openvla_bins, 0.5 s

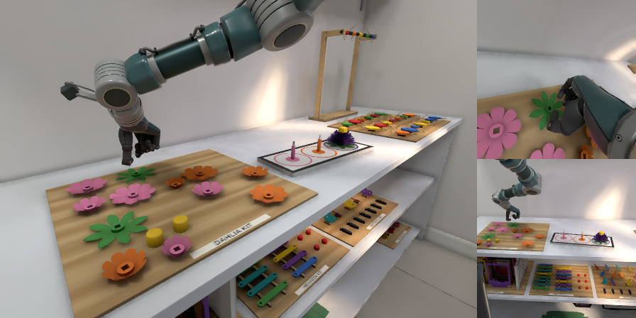R -259 7 617, -12 93 35, 5 -34 94, 17, tips 17 24 106, 17 69 108, 6 44 74, -10 40 66, -21 39 60. Base. Camera 261, -2 -94 -35

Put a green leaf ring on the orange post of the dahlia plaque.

127 129 128 128 128 128 46 128 128 128 128 128 128 128 128 128 128 128 128 128 128 128 128 128 128
